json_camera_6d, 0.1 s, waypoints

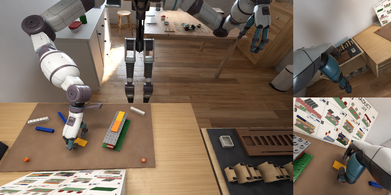R -344 220 729, -8 71 70, -32 65 -69, 19, tips 24 31 134, 25 86 135, 9 54 93. L 531 -293 755, -6 67 74, -6 -75 66, 119, tips 21 13 152, 30 -130 154, 6 -130 154. Base. Camera 748, 6 -67 -74
{"right": {"position": [-0.344, 0.220, 0.729], "rotation": [0.943, 0.282, -0.175, -0.322, 0.651, -0.688], "gripper": 0.019, "thumb": [0.024, 0.031, 0.134], "index": [0.025, 0.086, 0.135], "middle": [0.009, 0.054, 0.093]}, "left": {"position": [0.531, -0.293, 0.755], "rotation": [-0.996, 0.005, -0.086, -0.061, -0.746, 0.663], "gripper": 0.119, "thumb": [0.021, 0.013, 0.152], "index": [0.030, -0.130, 0.154], "middle": [0.006, -0.130, 0.154]}, "base": [0.000, 0.000, 0.000]}

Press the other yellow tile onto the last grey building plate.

{"right": {"position": [-0.345, 0.231, 0.741], "rotation": [0.943, 0.282, -0.175, -0.322, 0.651, -0.688], "gripper": 0.019, "thumb": [0.024, 0.030, 0.134], "index": [0.025, 0.086, 0.135], "middle": [0.009, 0.054, 0.093]}, "left": {"position": [0.530, -0.293, 0.755], "rotation": [-0.996, 0.006, -0.085, -0.061, -0.747, 0.662], "gripper": 0.119, "thumb": [0.021, 0.013, 0.152], "index": [0.030, -0.130, 0.154], "middle": [0.006, -0.130, 0.154]}, "base": [0.000, -0.001, 0.000]}
